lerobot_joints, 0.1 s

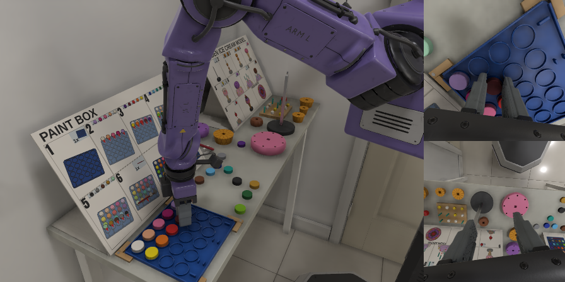R joints 137 43 63 122 -29 -96 67, 384 -127 1089, 0 0 -100, -50 87 0, 60. L joints 138 44 -13 116 105 27 -102, 367 418 802, 0 0 -100, -86 50 0, 27. Torso joints 765. Base. Camera -70 778 1335, 60 -63 -50, -73 -69 0
{"right_j1.pos": 137.2, "right_j2.pos": 43.4, "right_j3.pos": 62.6, "right_j4.pos": 122.3, "right_j5.pos": -29.0, "right_j6.pos": -95.8, "right_j7.pos": 66.9, "right_grip.pos": 64, "left_j1.pos": 138.4, "left_j2.pos": 43.9, "left_j3.pos": -12.6, "left_j4.pos": 116.1, "left_j5.pos": 105.2, "left_j6.pos": 26.8, "left_j7.pos": -101.8, "left_grip.pos": 28, "t1.pos": 765.2, "forward.pos": 0.0, "left.pos": 0.0, "turn_left.pos": 0.0}

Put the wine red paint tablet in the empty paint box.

{"right_j1.pos": 137.2, "right_j2.pos": 43.4, "right_j3.pos": 62.6, "right_j4.pos": 122.3, "right_j5.pos": -29.0, "right_j6.pos": -95.8, "right_j7.pos": 66.9, "right_grip.pos": 64, "left_j1.pos": 138.4, "left_j2.pos": 44.0, "left_j3.pos": -12.6, "left_j4.pos": 116.0, "left_j5.pos": 105.2, "left_j6.pos": 26.8, "left_j7.pos": -101.8, "left_grip.pos": 44, "t1.pos": 765.2, "forward.pos": 0.0, "left.pos": -0.1, "turn_left.pos": 0.0}
